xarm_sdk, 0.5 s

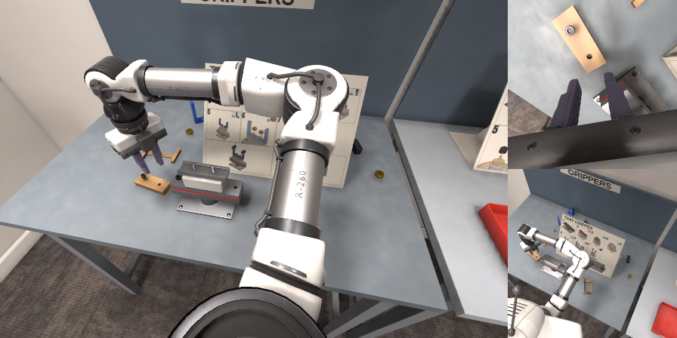R 670 225 105, 0 0 -100, 71 -70 0, 30. Base. Camera 249 -5 527, 67 -5 -74, -7 -100 0
arm.set_servo_cartesian([669.8, 224.8, 104.7, 179.8, 0.1, 45.3])
arm.set_gripper_position(230)
base.move(0.0, 0.0, 0.0)

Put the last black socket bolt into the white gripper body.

arm.set_servo_cartesian([694.3, 267.3, 93.5, 179.7, 0.0, 25.6])
base.move(-0.1, 0.0, 0.0)
